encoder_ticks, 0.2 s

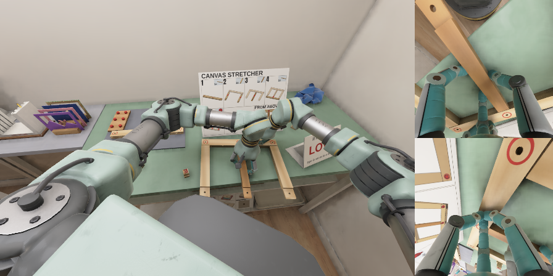R joints 76 7 -85 62 -117 78 15, 606 63 883, 9 37 -93, -96 -23 -18, 0, tips 0 -6 146, 4 3 146, -5 3 147. L joints 72 22 -84 100 -144 112 157, 469 60 867, 0 0 -100, -45 89 0, 47, tips 0 17 148, 32 -21 147, -32 -22 147. Torso joints 388. Base. Head 27 48. Camera 97 36 1421, 59 30 -75, 45 -89 0
2914,2132,1084,2758,713,2934,2224,0,0,-6,146,4,3,146,-5,3,147,2862,2296,1094,3184,411,3323,3836,47,0,17,148,32,-21,147,-32,-22,147,388,0,0,2048,2354,2595

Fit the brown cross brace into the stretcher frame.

2913,2131,1084,2756,713,2933,2223,48,0,23,124,-32,-18,109,32,-18,109,2861,2296,1094,3184,411,3322,3836,63,0,22,147,42,-27,148,-42,-28,148,388,0,0,2048,2354,2595
